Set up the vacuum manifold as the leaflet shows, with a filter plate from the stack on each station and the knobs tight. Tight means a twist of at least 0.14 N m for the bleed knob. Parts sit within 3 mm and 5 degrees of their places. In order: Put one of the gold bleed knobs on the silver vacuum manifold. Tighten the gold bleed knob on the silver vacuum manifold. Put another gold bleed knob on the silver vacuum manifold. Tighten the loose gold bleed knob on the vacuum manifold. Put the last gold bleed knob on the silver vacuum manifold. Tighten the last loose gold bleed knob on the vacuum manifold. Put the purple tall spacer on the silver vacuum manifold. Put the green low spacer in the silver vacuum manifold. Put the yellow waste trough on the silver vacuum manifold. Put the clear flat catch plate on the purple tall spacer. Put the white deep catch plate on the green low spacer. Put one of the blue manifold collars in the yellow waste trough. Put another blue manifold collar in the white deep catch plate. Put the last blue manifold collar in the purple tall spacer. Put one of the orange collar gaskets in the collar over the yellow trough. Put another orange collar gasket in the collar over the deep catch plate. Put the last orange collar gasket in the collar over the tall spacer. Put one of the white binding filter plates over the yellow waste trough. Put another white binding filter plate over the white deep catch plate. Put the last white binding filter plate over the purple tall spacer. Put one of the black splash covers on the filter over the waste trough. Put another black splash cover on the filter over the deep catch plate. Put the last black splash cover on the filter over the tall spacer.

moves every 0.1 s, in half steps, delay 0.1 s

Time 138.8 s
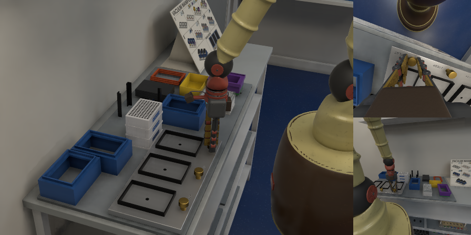C532 R535705543500600500507500400026e586545533

R502498501
hold
hold
R503498502500494500500
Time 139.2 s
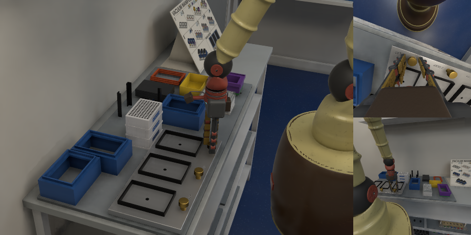C532 R534705543500600500508500400039e587545533

R502498501500470500500
R502496501500442500500
R502496501500412500500
R502496501500392500500
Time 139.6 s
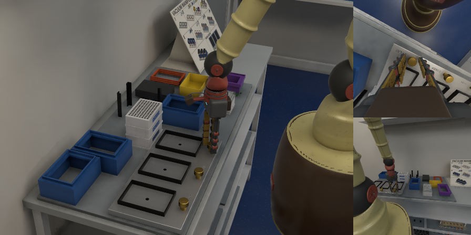C532 R534705543500600500534500406039e587545533

R502498501500382500500
R502498501500380500500
R503498502500380500500
R503496502500382500500
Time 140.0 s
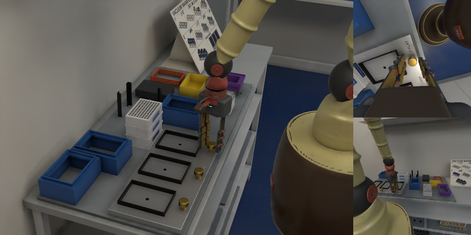C532 R533705543500600500592500461039e586545533

R502496501500382500500
R502498501500380500500
R502498501500380500500
R502498501500382500500
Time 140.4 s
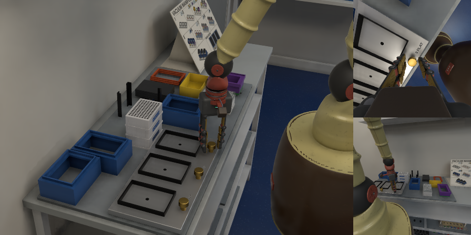C532 R533705542500600500590500543039e587545533

R502498501500382500500
R503498499500380500500
R503496499500380500500
R502496501500380500500
